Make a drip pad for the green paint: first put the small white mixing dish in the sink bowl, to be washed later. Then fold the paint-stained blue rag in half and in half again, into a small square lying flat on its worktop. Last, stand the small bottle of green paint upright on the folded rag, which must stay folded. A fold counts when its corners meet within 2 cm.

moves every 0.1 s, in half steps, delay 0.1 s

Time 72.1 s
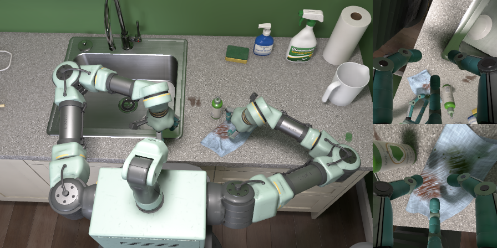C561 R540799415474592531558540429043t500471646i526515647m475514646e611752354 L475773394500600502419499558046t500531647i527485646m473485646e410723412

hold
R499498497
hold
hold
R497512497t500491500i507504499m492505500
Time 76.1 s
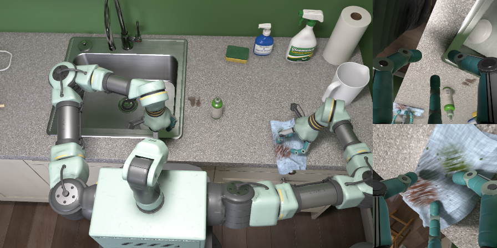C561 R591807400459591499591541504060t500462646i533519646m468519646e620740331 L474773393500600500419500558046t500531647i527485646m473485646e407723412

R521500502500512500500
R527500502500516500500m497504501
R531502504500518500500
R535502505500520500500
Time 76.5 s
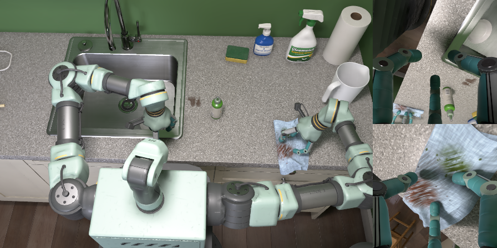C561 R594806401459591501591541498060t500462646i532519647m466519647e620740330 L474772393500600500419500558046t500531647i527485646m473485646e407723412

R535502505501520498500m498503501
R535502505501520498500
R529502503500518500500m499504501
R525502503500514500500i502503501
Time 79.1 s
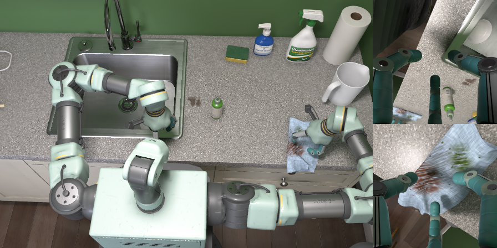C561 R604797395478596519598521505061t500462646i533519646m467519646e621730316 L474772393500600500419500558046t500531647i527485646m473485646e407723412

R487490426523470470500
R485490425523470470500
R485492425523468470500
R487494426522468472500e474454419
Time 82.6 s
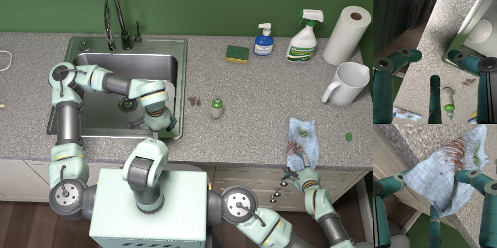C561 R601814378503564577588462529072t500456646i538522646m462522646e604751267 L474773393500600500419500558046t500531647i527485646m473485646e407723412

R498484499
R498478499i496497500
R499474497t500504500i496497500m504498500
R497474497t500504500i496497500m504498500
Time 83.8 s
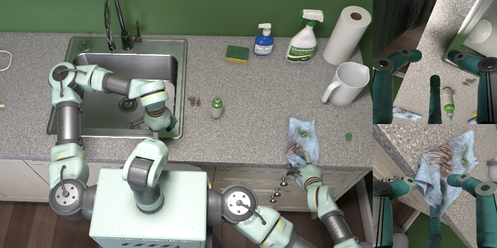C561 R601807378503564577588462528043t500471646i525515646m474515646e605746267 L474773393500600500419500558046t500531647i527485646m473485646e407723412

Rt500504500i496498500m504498500
Rt500504500i496498500m504498500
Rt500504500i496497500m504498500
Rt500504500i496497500m504498500
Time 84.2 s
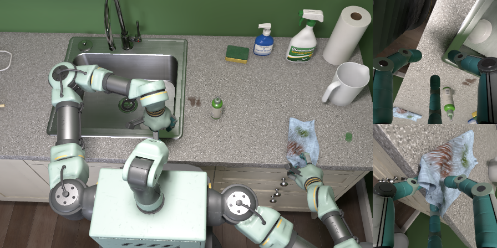C561 R601807378503564577588462529033t500476646i521512646m478512646e605746267 L474773393500600500419500558046t500531647i527485646m473485646e407723412

Rt500504500i496497500m504498500
Rt500504500i496498500m504498500
Rt500504500i496498500m504498500
Rt500504500i496498500m504497500
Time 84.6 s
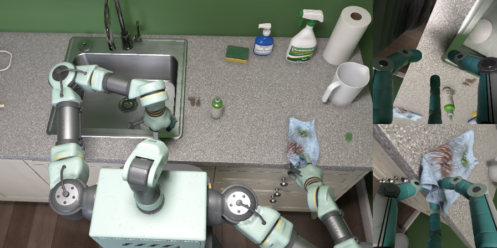C561 R601807378503564577588462528023t500481646i516509647m483510647e605746267 L474773393500600500419500558046t500531647i527485646m473485646e407723412

Rt500504500i496498500m504497500
Rt500504500i496498500m504497500
Rt500504500i496497500m505498500
Rt500504500i496497500m505498500
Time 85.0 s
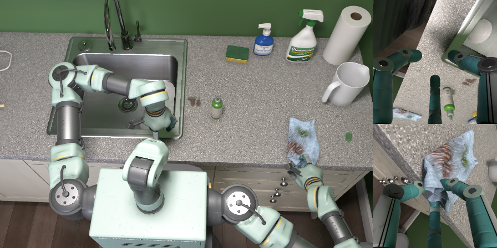C561 R601807378503564577588462528013t500486646i512507647m487507647e605746267 L474773393500600500419500558046t500531647i527485646m473485646e407723412

Rt500504501i495497500m505497500
Rt500504501i495498500m505497500
Rt500505500i495497500m506496499
Rt500507499i495497500m506496499
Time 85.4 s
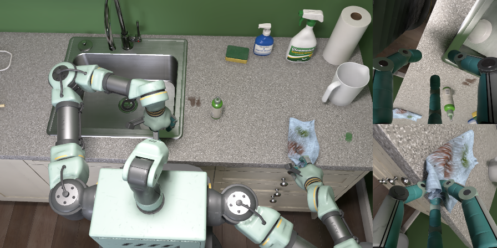C561 R601807378503564577588462528005t500489648i508504647m491506648e605746267 L474773393500600500419500558046t500531647i527485646m473485646e407723412

R498494499t500508498i494497499m507495498
R500484504494500500500t500504498i496498498m504497498
R502472512487502501500t500511495i488493493m513492493
R506454524475502503500t500517490i480488486m521487486
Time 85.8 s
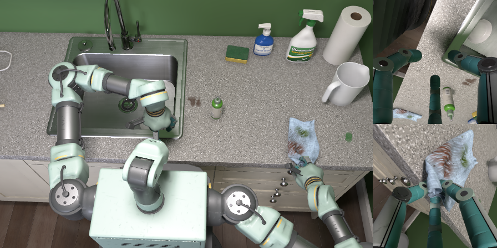C561 R601806379503565576588462529003t500490649i507504649m491506649e605746267 L474773393500600500419500558046t500531647i527485646m473485646e407723412

R509440536466504504500t500522488i475486482m526485482
R510434549457504504500e558434607 Le500500500
R511438558453506505500m525485482
R510448566453508505500
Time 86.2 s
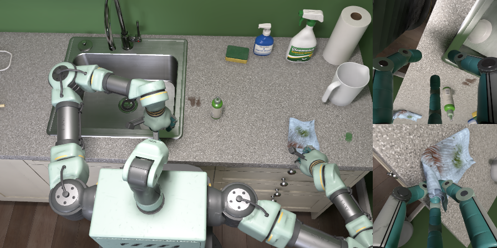C561 R603798384503578562589470533002t500491648i507504648m492505649e612735278 L474773393500600500419500558046t500531647i527485646m473485646e407723412

R510460571453512505500
R512474578453514505500
R515484581453516505500
R515490581455514506500
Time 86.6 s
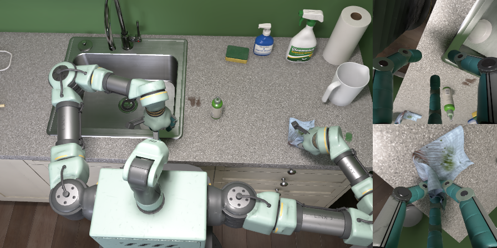C561 R606793395504592540592481534002t500491648i507504648m492505649e620731300 L474773393500600500419500558046t500531647i527485646m473485646e407723412

R513494574457514504500
R508494559466512504500
R504494543476508501500
R502494522
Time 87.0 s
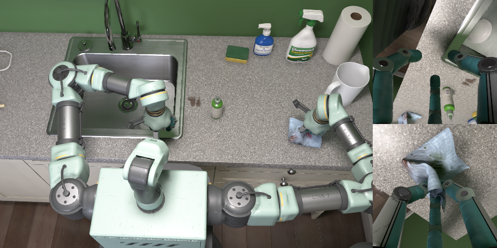C561 R608793406503598518595492531002t500491648i507504648m492505649e621733324 L474773394500600500419500558046t500531647i527485646m473485646e407723412

R501496509494502498500
hold
hold
hold
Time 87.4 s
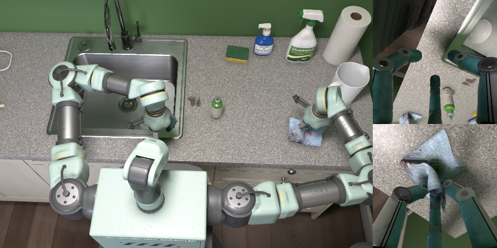C561 R608792408504599514595492530002t500491648i507504648m492505649e620733331 L474772393500600500419500558046t500531647i527485646m473485646e407722412

hold
R500502504493500501500
R502508512488500504500
R506518524479500504500
R508528533472500506500e479502591
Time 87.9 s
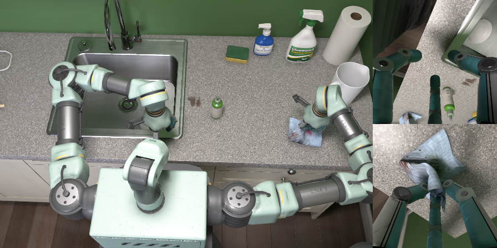C561 R609793409503599511595494530002t500491648i507504648m492505649e620733333 L474772393500600500419500558046t500531647i527485646m473485646e407723412

R510534540465500507500
R510538540462500508500
R506538535465500507500
R503536525469500507500
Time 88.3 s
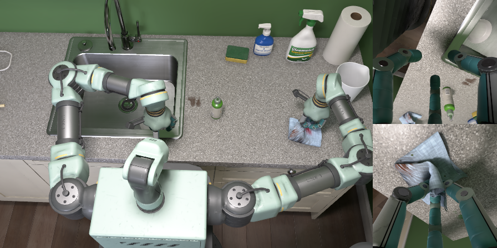C561 R611799415499600494595503531002t500491648i507504648m492505649e616734348 L474772393500600500419500558046t500531647i527485646m473485646e407722412

R500530515477500504500
R500522506481500503500
R499512502
hold
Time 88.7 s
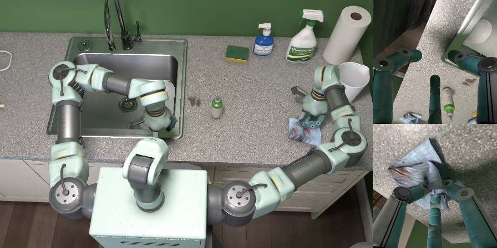C561 R611804418495598479595511529002t500491648i507504648m492505649e611736360 L474773393500600500419500558046t500531647i527485646m473485646e407722412

hold
R496498499
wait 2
Rt500516490i480489485m520487485
R496498500t500495497i500500496m500499495
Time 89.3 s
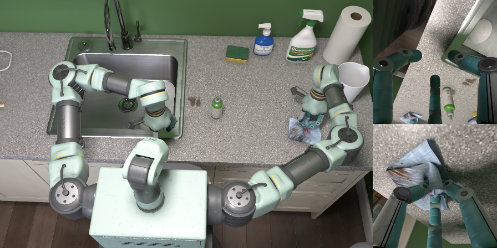C561 R611805418495597476595512529002t500491648i507504648m492505649e609736362 L474773393500600500419500558046t500531647i527485646m473485646e407722412

Rt500475499i524514499m477513498
R495498502t500470499i529517499m471516499
R495496502t500473500i531519500m469518500
R495494502t500483499i518511499m482510499
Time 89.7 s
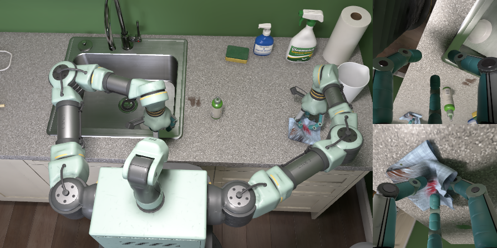C561 R611806419495597477595512529038t500471647i522512647m477513647e609736362 L474773393500600500419500558046t500531647i527485646m473485646e407722412

R495488507i508505500m492504500
R498480510t500496500m498501500
R501472513503500499500
R501462513507500499500
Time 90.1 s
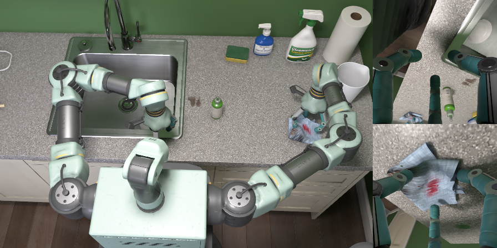C561 R611805420495597476595512529075t500455646i539523647m460523647e609736363 L474773393500600500419500558046t500531647i527485646m473485646e407722412

R500446511514500497500
R496428505521500496500
R488414502528500494500
R479412498531500493500
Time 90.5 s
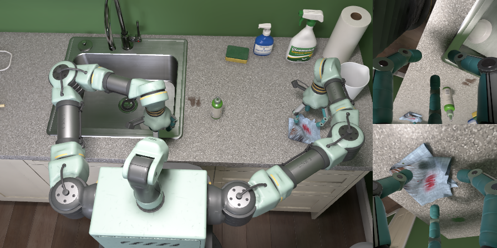C561 R611798422496598482595509530076t500455646i540523647m460523646e610733362 L474773394500600500419500558046t500531647i527485646m473485646e407722412

R477424497528500494500
R477442497521500496500
R484464498
hold
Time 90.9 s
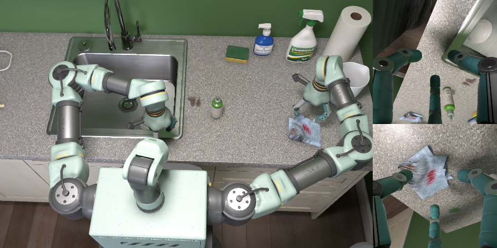C561 R608786423500600498595501531076t500455646i540523647m460523646e614729353 L474772393500600500419500558046t500531647i527485646m473485646e407722412

hold
hold
hold
hold
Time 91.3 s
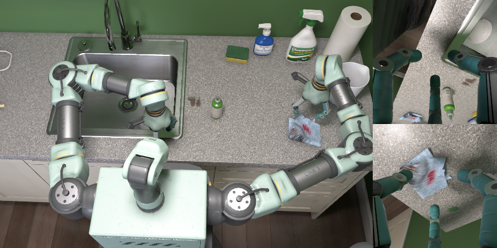C561 R607784423500600500595500531076t500455646i540523647m460523646e614729352 L474773393500600500419500558046t500531647i527485646m473485646e407722412

hold
R498500499499506497500t500504500i496498500m504498500
R497506503497514497500t500512500i489494500m510494500
R498514506495524496500t500512500m510494500
R496520509491534496500t500512500i489494500m510494500
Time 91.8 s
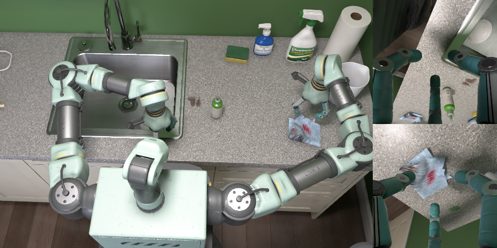C561 R607784423501600499596499527062t500462647i534520647m466520647e614729353 L474773393500600500419500558046t500531647i527485646m473485646e407722412

R497524512489540496500t500501500i498499500m502499500
R497528514487544495500t500505499i493495498m507496498
R497528514488546493500t500503500i497498500m503499500
R497530514488548493500t500505500i496497500m504498500
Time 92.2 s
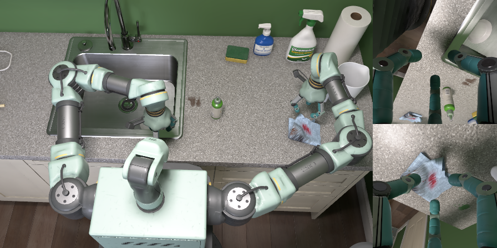C561 R607789425502600492600498506046t500469646i526515646m473515646e612730358 L474773393500600500419500558046t500531647i527485646m473485646e407722412

R497530514488548493500m503499501
R497530514488548493500t500506498i492496497m507496498
R497530512488546493500t500501500i499500500m502499500
R496530509488548493500
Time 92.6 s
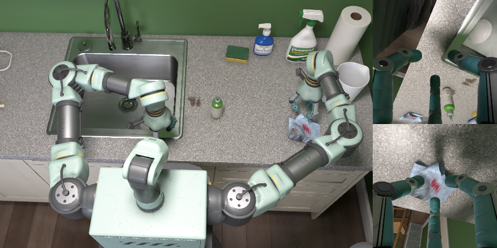C561 R607794428503599484598494479034t500475646i521512645m478513646e608732365 L474773393500600500419500558046t500531647i527485646m473485646e407722412

R498532506488548493500m498501501
R497532501488546493500
R498530499490544494500
R498526499490538494500
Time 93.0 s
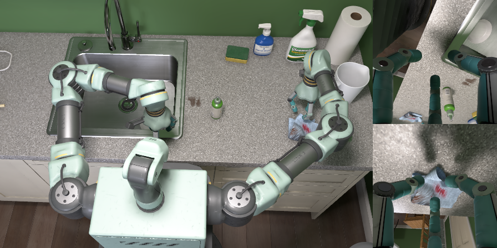C561 R607800429501597477589489455037t500473646i523513647m477513646e604735371 L474773393500600500419500558046t500531647i527485646m473485646e407722412

R498524499493530495500
R498522499495520496500
R497524497
R497524497
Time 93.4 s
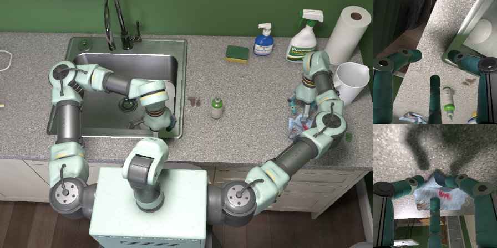C561 R607804429499596473580484442037t500473646i523513647m477513646e601737374 L474773393500600500419500558046t500531647i527485646m473485646e407722412

R497518497
hold
hold
hold
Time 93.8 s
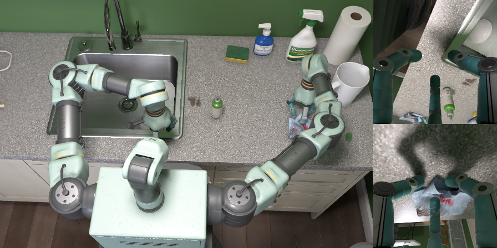C561 R607807429499596473580484442037t500474646i523513647m477513646e600739375 L474773393500600500419500558046t500531647i527485646m473485646e407722412

Rt500503500i497498500m503498500
Rt500504500i496497500m504498500
Rt500504500i496497500m504498500
Rt500504500i496497500m504498500
Rt500504500i496498500m504498500
Rt500504500i495498500m504498500
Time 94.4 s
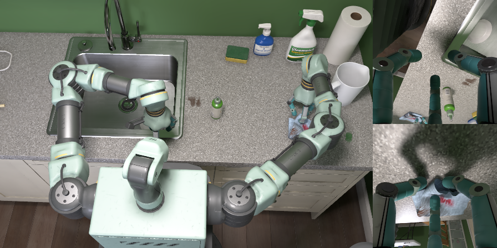C561 R607808429499596473580484442028t500478646i519511647m481511646e600740375 L474773393500600500419500558046t500531647i527485646m473485646e407722412

Rt500504500i495498500m504497500
Rt500504500i495497500m504497500
Rt500504500i495497500m504497500
Rt500504500i495497500m504498500
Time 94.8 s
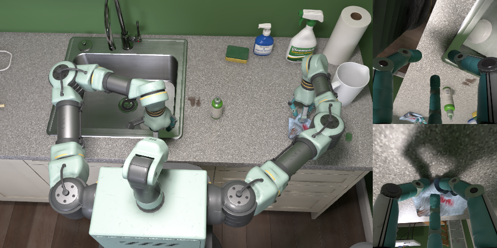C561 R607807429499596473580484442017t500483646i514508647m485508647e600740375 L474773393500600500419500558046t500531647i527485646m473485646e407722412

Rt500504500i495497500m504498500
Rt500504500i495497500m504498500
Rt500504500i495497499m504497500
Rt500504500i495497499m504497500
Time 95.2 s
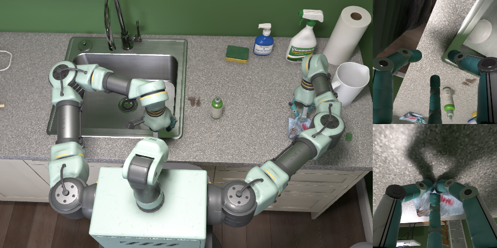C561 R607807429499596473580484442006t500488646i508505647m490506647e600739375 L474773393500600500419500558046t500531647i527485646m473485646e407722412

Rt500505500i495497500m505497500
Rt500505500m506497499
Rt500506500i494496499m507496499
Rt500506499i497498498m508495498
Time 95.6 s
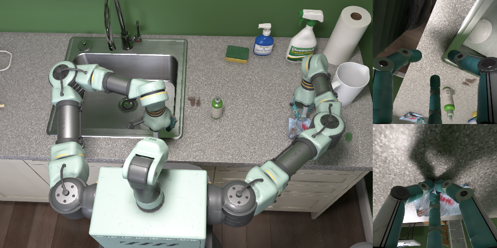C561 R607807429499596473580484442002t500490648i506504649m491505649e600739375 L474773393500600500419500558046t500531647i527485646m473485646e407722412

Rt500506497i492496496m507496496
Rt500511494i486492492m514492492
Rt500515492i480489488m519489488
Rt500516492i479488487m520488487
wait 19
R497492497499496502500
R496486499500490504500
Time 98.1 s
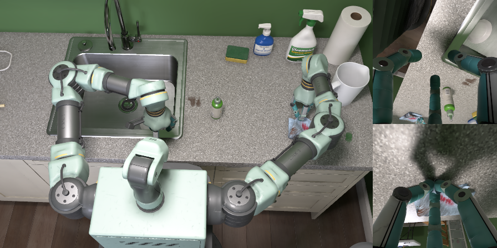C561 R607807429499596473580484442001t500491649i506503649m492504649e600739375 L474773393500600500419500558046t500531647i527485646m473485646e407722412

R494478500500482506500
R489474500501476507500
R482476501501470509500
R474480505501466509500
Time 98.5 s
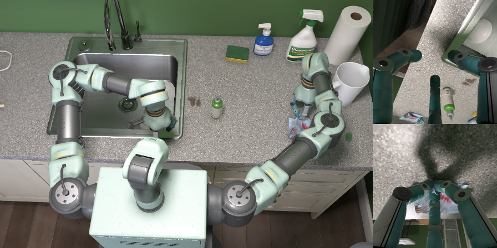C561 R607805429499596473584486448001t500491649i506503649m492504649e600738375 L474773393500600500419500558046t500531647i527485646m473485646e407722412

R470488505501466509500
R469494507499470508500
R474496505500476506500
R479498504500482504500
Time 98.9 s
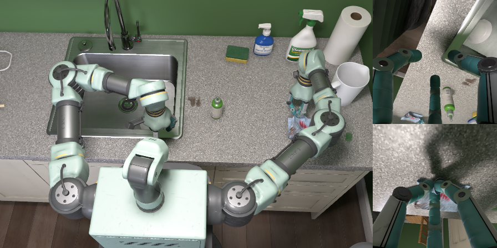C561 R603803430499596473593491464001t500491649i505503649m492504649e600737376 L474773393500600500419500558046t500531647i527485646m473485646e407722412

hold
hold
hold
R497496497
